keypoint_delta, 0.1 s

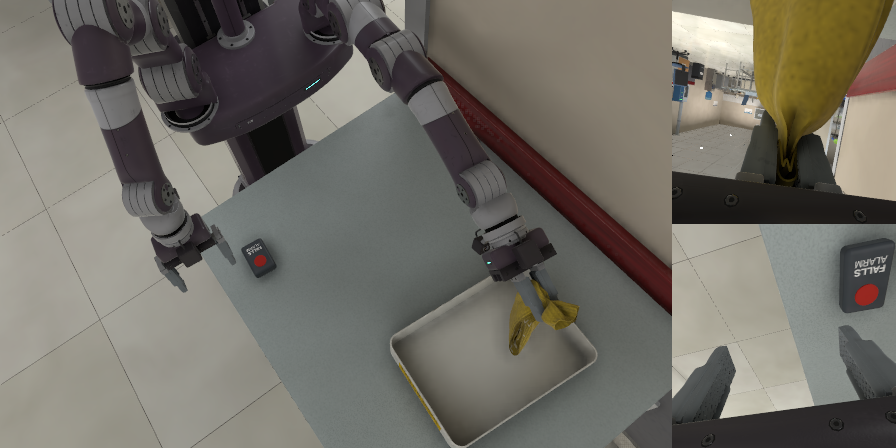R -354 912 381, 11 98 -19, 87 0 50, 94. L 242 836 256, 41 38 -83, 90 0 44, 17. Base. Camera 1015, -10 89 45, 99 11 0

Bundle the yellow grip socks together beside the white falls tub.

R501501503502499498502499498 L500501500492502497507502505 B500500500
